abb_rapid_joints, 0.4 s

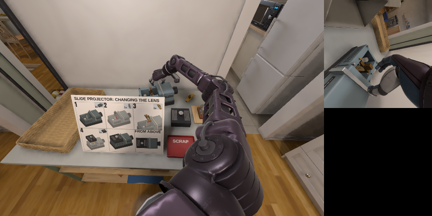R joints 45 69 -36 63 99 -57 -80, 539 -502 169, 35 -29 -89, 64 77 0, 47, tips 13 10 104, 20 69 105, 5 69 105, -8 34 55, -18 33 50. Torso joints 672. Base. Head -48 47. Camera 104 -63 612, 45 -50 -74, -74 -67 0
MoveAbsJ [45.4,68.8,-36.0,63.1,98.8,-56.7,-80.5], vmax, fine, tool0;
g_MoveTo 46.5;
Set_thumb [12.5,9.7,104.4];
Set_index [20.0,68.7,105.1];
Set_middle [5.4,69.1,105.3];
Set_ring [-8.0,33.6,55.4];
Set_little [-17.6,33.2,49.8];
Set_torso [671.6];
Set_base [0.0,0.0,0.0];
Set_head [-47.8,47.4];

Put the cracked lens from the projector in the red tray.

MoveAbsJ [52.8,62.5,-40.6,58.7,97.7,-59.5,-84.9], vmax, fine, tool0;
g_MoveTo 47.0;
Set_thumb [12.6,9.8,104.4];
Set_index [20.0,69.2,105.6];
Set_little [-17.5,33.2,49.9];
Set_base [-0.1,0.1,0.0];
